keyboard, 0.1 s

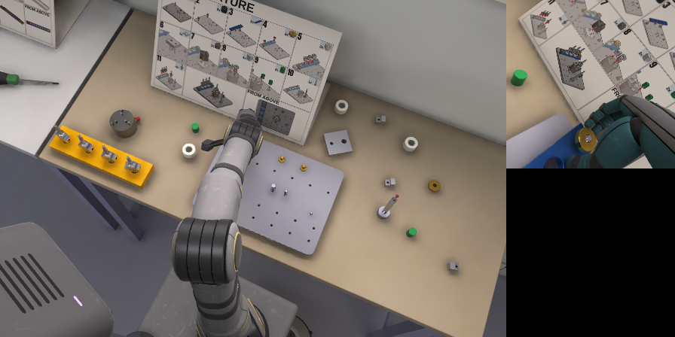R -13 1069 517, 0 100 -2, 13 2 99, 40, tips 13 13 104, 18 66 105, 3 66 106. Base. Camera 1126, 1 93 38, 100 -1 0

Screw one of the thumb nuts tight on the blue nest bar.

> q7
